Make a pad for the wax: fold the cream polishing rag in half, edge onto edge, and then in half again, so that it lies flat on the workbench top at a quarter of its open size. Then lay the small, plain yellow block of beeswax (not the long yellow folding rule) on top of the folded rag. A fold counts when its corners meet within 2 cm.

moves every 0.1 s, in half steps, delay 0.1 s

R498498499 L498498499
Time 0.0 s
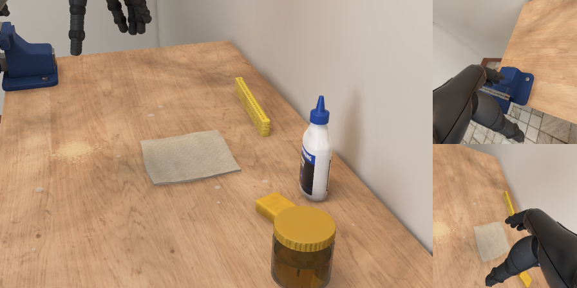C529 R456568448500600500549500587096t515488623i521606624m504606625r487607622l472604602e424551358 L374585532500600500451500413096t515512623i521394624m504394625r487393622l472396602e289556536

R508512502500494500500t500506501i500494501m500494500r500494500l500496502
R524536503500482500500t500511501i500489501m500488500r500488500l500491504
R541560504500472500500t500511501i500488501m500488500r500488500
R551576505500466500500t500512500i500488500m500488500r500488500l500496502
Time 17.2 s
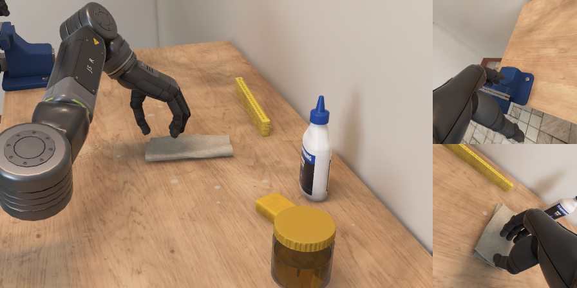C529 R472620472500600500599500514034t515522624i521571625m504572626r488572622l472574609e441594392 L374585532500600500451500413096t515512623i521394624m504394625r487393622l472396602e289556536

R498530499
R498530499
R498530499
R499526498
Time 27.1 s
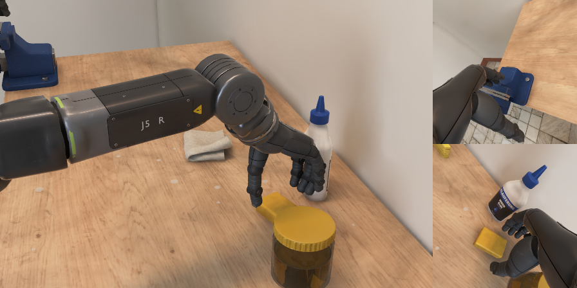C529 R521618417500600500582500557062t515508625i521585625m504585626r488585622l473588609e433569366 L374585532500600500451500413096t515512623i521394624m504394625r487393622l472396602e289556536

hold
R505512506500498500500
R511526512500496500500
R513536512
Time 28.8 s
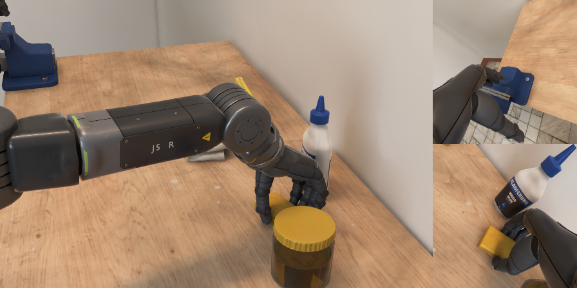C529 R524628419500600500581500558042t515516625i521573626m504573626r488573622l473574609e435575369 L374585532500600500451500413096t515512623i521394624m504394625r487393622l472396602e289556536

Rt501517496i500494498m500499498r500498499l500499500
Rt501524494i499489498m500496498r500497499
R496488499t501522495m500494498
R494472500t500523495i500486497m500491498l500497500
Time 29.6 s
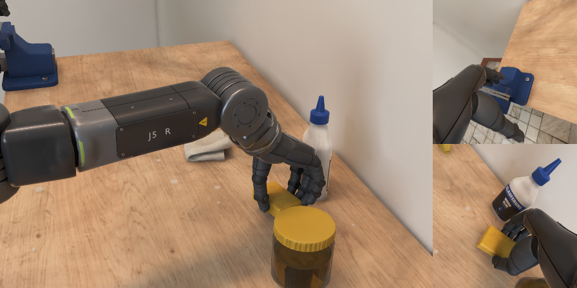C529 R521620419500600500583500555040t516518624i521573625m504572625r488572622l473568609e433569366 L375585532500600500451500413096t515512623i521394624m504394625r487393622l472396602e289556536

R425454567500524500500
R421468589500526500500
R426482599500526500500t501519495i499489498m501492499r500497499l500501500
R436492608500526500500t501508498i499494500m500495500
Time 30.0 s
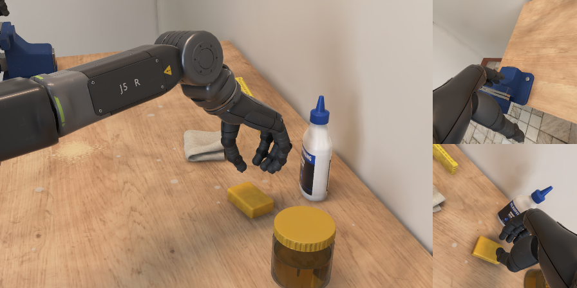C529 R510612430500600500590500543011t516537621i521561623m504566624r488569621l473568609e432566364 L374585532500600500451500413096t515512623i521394624m504394625r487393622l472396602e289556536

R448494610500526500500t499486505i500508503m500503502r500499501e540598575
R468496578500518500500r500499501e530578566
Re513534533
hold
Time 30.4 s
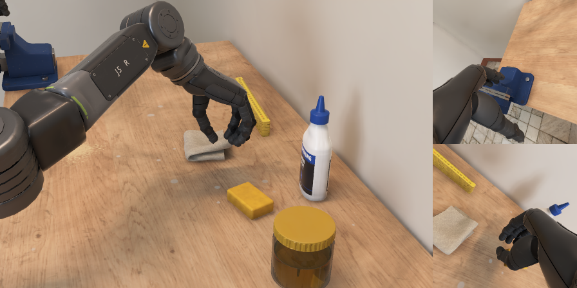C529 R500611450500600500596500528018t515532623i521564625m504566625r488568622l473569609e438580375 L375585533500600500451500413096t515512623i521394624m504394625r487393622l472396602e289556536

hold
R510500474500492500500t500497500i500503500m500503500r500503500l500503500 L496498499
R523506451500482500500t500491500i500508500m500508500r500508500l500508500
R536508429500474500500t500486500i500513500m500513500r500512500l500511500
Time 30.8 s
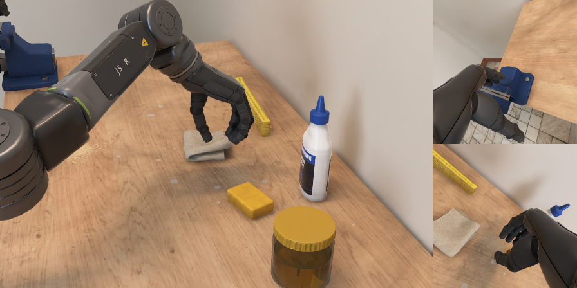C529 R501612448500600499595500531028t515526624i521569626m504569626r488569622l472571609e437577372 L374585532500600500451500413096t515512623i521394624m504394625r487393622l472396602e289556536

R536508421502472501500t500483500i500516500m500516500r500516500l500516500
R535510425502474501500i500512500r500512500l501510500
R533514433502476501500
R526520447501478498500m500502500l500502499
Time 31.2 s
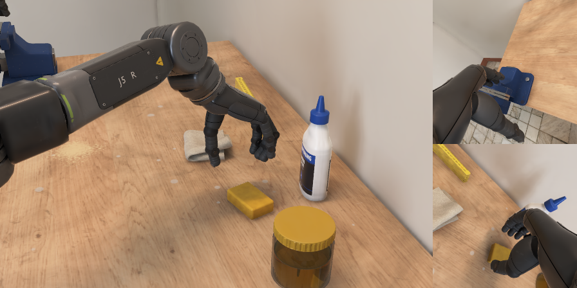C529 R508614434500600500588500547063t515508625i521586626m504585626r488586622l473587610e432566365 L374585532500600500451500413096t515512623i521394624m504394625r487393622l472396602e289556536

R520520460501484498500
R509514476501490498500
R501504490500496500500
hold
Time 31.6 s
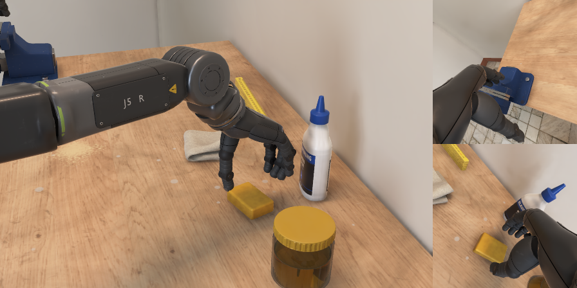C529 R512618427500600500583499555065t515507624i521587626m504586626r488587622l473589609e431565363 L375585532500600500451500413096t515512623i521394624m504394625r487393622l472396602e289556536

hold
R498496501
R498504501
R499518502
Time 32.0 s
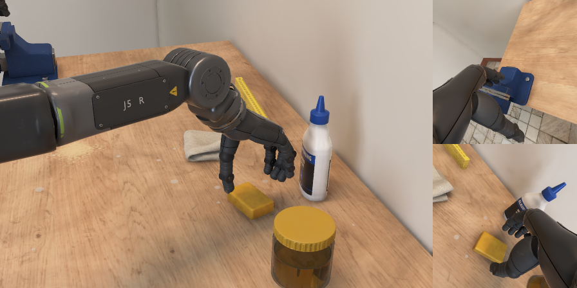C529 R512618427500600500583500556065t515507624i521587626m504586626r488587622l473589609e431565363 L374585532500600500451500413096t515512623i521394624m504394625r487393622l472396602e289556536

R499530504
R499536504
R499536504
R499532502
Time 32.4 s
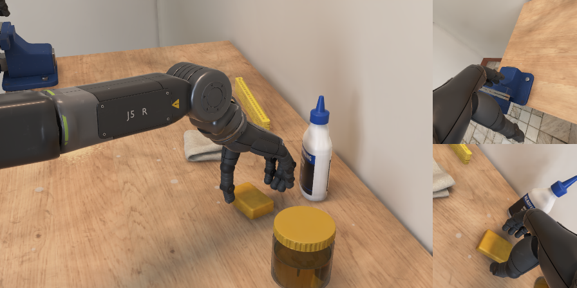C529 R512625428500600500583500556065t515507624i521587626m504586626r488587622l473589609e432567364 L375585532500600500451500413096t515512623i521394624m504394625r487393622l472396602e289556536

R499522502
R498510499
hold
hold
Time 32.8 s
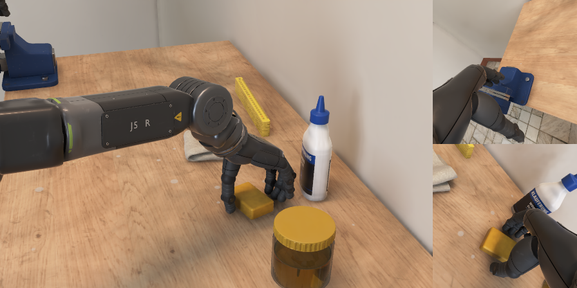C529 R513629428500600500583500556065t515507624i521587626m504586626r488587622l473589609e433567365 L374585532500600500451500413096t515512623i521394624m504394625r487393622l472396602e289556536

hold
Rt500506500i500495500m500494500r500495500l500493501
Rt500511500i500490500m500489500r500489500l500487501
Rt500512500i500489500m500488500r500488500l500488500
Rt500511500i500488500m500487500r500488500l500490500
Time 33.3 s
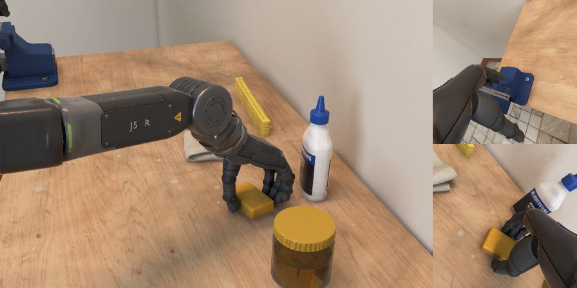C529 R513629428500600500583500556050t515515625i521579626m504578626r488579622l472579610e433567365 L374585532500600500451500413096t515512623i521394624m504394625r487393622l472396602e289556536

Rt500510500i500489500m500494500r500495500l500497500
Rt500500499i500499499m500499499r500499500l500496500
Rt501512497i500496498m500498498r500498499
Rt501523495i500491498m500495498r500497499
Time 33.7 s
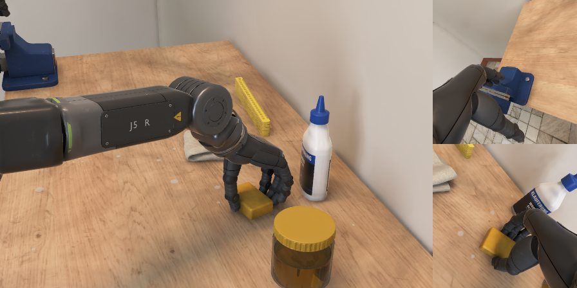C529 R513628428500600500583500556043t515516625i521574626m504573626r488573622l472572609e433567365 L374585532500600500451500413096t515512623i521394624m504394625r487393622l472396602e289556536

Rt502530492i500486497m500492498l500499500
Rt501528493r500497499
R496486501t501528492i499483496m501490497r500496499l500498500
R498470501
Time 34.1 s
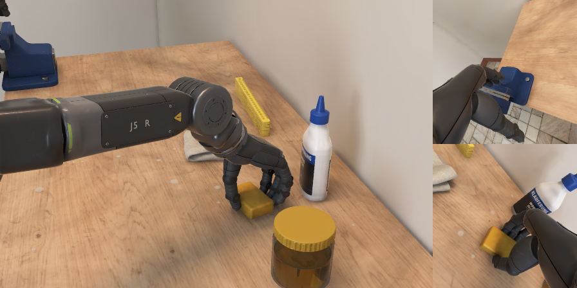C529 R513629428500600500583500556040t516519624i521574625m504574625r487573622l472571609e433567365 L375585532500600500451500413096t515512623i521394624m504394625r487393622l472396602e289556536

R496450505500504500500
R492434512500510500500
R481432534500518500500
R469440560500524500500
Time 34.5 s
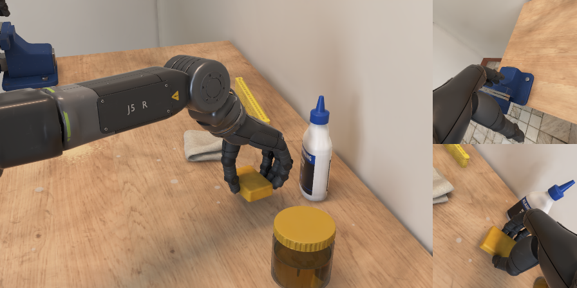C529 R512619429500600500585500552039t516519624i520574625m504573625r487573621l472569609e432567365 L375585532500600500451500413096t515512623i521394624m504394625r487393622l472396602e289556536

R458462583500528500500
R453478599500528500500
R452490605500528500500 L498498499
R451492608500528500500
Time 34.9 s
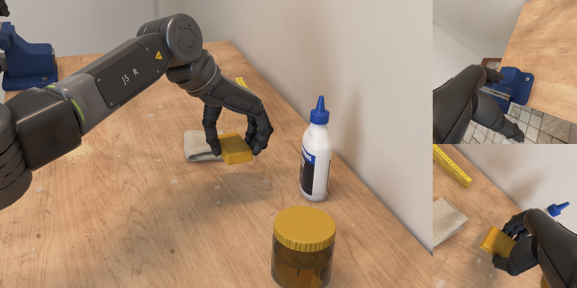C529 R505613445500600500593500536039t516520624i520574625m504573625r487573621l472569609e436575370 L374585532500600500451500413096t515512623i521394624m504394625r487393622l472396602e289556536

R450496602500528500500t500528492e524570599
R453498594500526500500
R460504578498522499500
R469514562498516499500
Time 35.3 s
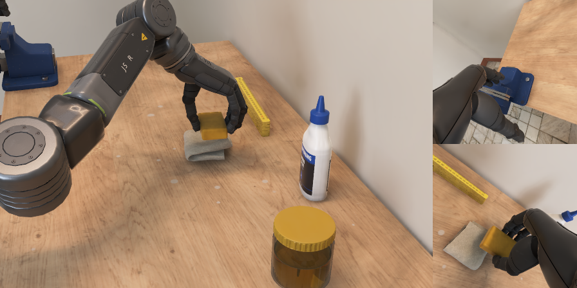C529 R495613466500600500599500517039t516519624i520574625m504573625r487573621l472569609e441591393 L374585533500600500451500413096t515512623i521394624m504394625r487393622l472396602e289556536

R480514540500510500500
R488508519500506500500
hold
Rt499528492r501496499
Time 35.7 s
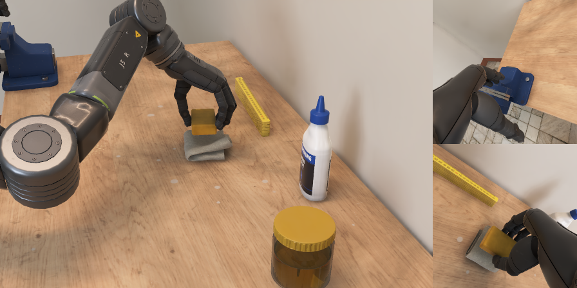C529 R493615471500600500599500511039t516519624i520574625m504573625r487573621l472569609e442594399 L375585532500600500451500413096t515512623i521394624m504394625r487393622l472396602e289556536

hold
R498500499
R498508499
R497518497
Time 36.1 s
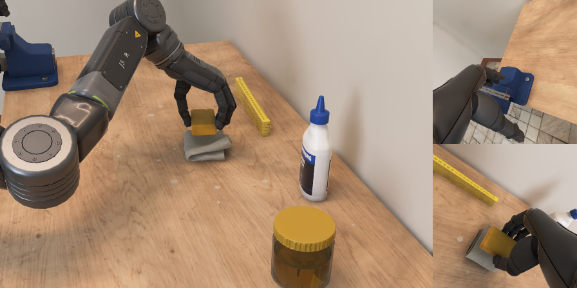C529 R493616471500600500599500512039t515519624i520574625m504573625r488573621l472569609e441594398 L374585532500600500451500413096t515512623i521394624m504394625r487393622l472396602e289556536

R497524497
R497524497
R498522499
R498520499
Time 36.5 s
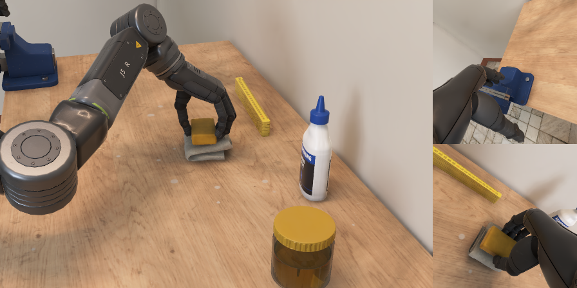C529 R493621471500600500599500512039t515519624i520574625m504573625r488573621l472569609e441595397 L375585532500600500451500413096t515512623i521394624m504394625r487393622l472396602e289556536

R498514499
hold
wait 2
Rt499514497i500492499m500495499r500498500
Rt500499500i500499500m500499500r500499500
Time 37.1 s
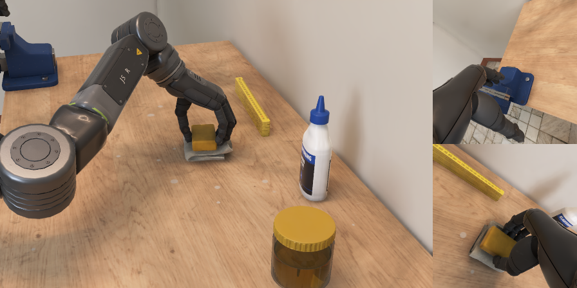C529 R493624471500600500599500512039t515519624i520574625m504573625r488573621l472569609e441596396 L374585532500600500451500413096t515512623i521394624m504394625r487393622l472396602e289556536

Ri500501500m500501500r500501500l500501500
Rt500499500i500502500m500502500r500502500l500502500
Ri500503500m500503500r500503500l500503500
Rt500498500i500503500m500503500r500503500l500504500
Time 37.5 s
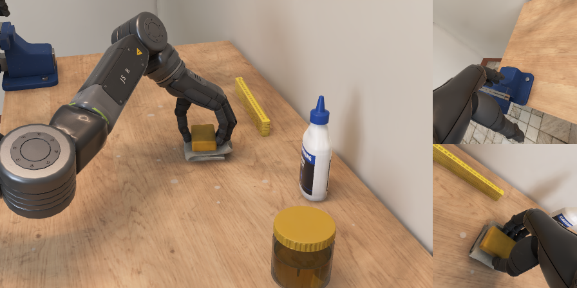C529 R493624471500600500599500512044t515517624i521576625m504575626r488575622l472570609e441596396 L375585532500600500451500413096t515512623i521394624m504394625r487393622l472396602e289556536

Rt500492500i500508500m500508500r500508500l501511500
Rt500492500i500508500m500508500r500509500l500515500
hold
Rt500498500
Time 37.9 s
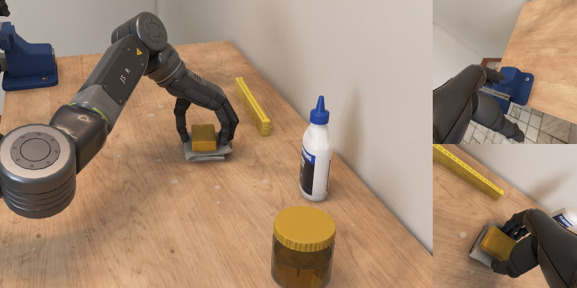C529 R493624471500600500599500512059t515510624i521584626m504584626r488584622l472585610e441596396 L375585532500600500451500413096t515512623i521394624m504394625r487393622l472396602e289556536

hold
hold
R496484499
R496462499
R494438498
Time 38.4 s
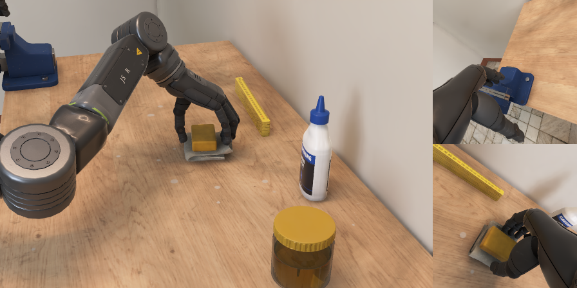C529 R493623471500600500599500512062t515508624i521585625m504585626r488585622l472587609e441596397 L375585532500600500451500413096t515512623i521394624m504394625r487393622l472396602e289556536

R489426495
R476424489
R458426479
R444432473
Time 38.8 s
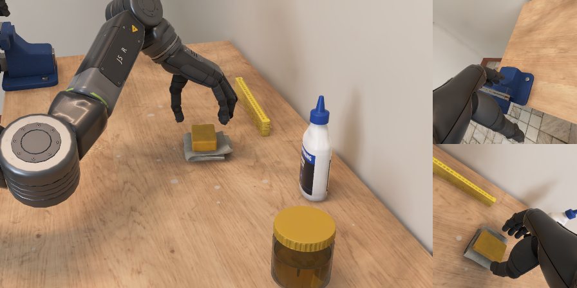C529 R490609470500600500599500512062t515508624i521585625m504585626r488585622l472587609e442592398 L374585532500600500451500413096t515512623i521394624m504394625r487393622l472396602e289556536

R435436468
R435444468
R442450472
R458464479
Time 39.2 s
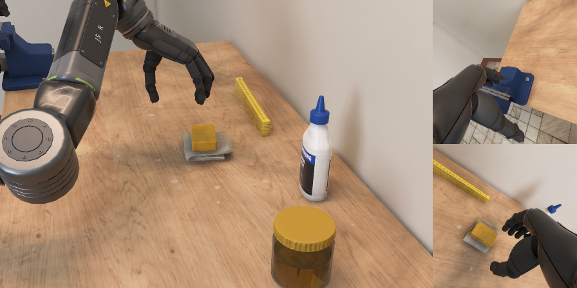C529 R479598464501600500599499512062t515508624i521585625m504585626r488585622l472587609e442588393 L374585532500600500451500413096t515512623i521394624m504394625r487393622l472396602e289556536

R476480489e501488490
hold
hold
hold
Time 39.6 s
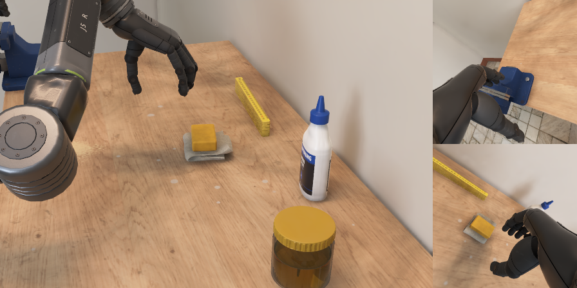C529 R475595462500600500599500512062t515508624i521585625m504585626r488585622l472587609e442587392 L375585532500600500451500413096t515512623i521394624m504394625r487393622l472396602e289556536

hold
hold
hold
hold
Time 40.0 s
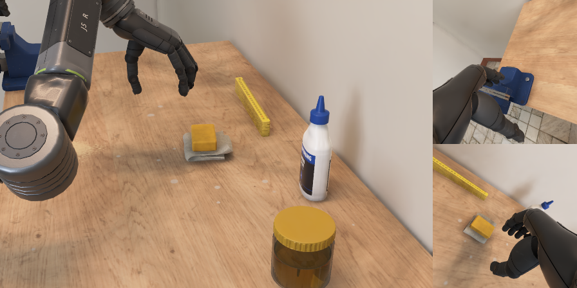C529 R475595462500600500599500512062t515508624i521585625m504585626r488585622l472587609e442587392 L374585532500600500451500413096t515512623i521394624m504394625r487393622l472396602e289556536

hold
hold
hold
hold
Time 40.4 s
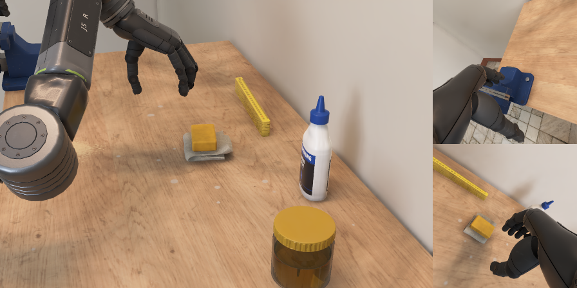C529 R475595462500600500599500512062t515508624i521585625m504585626r488585622l472587609e442587392 L375585532500600500451500413096t515512623i521394624m504394625r487393622l472396602e289556536

done
